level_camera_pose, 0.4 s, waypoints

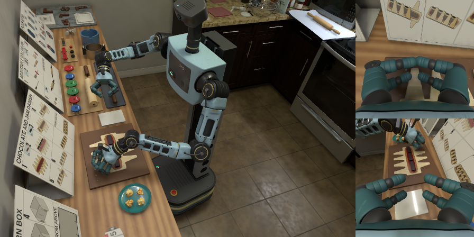R -290 910 1071, 15 50 -85, -99 0 -17, 29, tips 19 -23 109, 19 23 109, -19 23 109, -19 -23 109. L -290 1029 730, -75 59 -30, -36 0 93, 0, tips 19 8 105, 19 -4 103, -19 -13 108, -19 14 109. Base. Camera 1076, 6 69 72, 100 -8 0
R427728518515550415401500483029t500500500i500500500m500500500r500500500 L427757433425559470464500593000t500500500i500500500m500500500r500500500 B500500500

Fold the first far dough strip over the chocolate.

Rm500501499r500499499 L433750435418547468464500593000t500500499i500499501m500509494r500490494
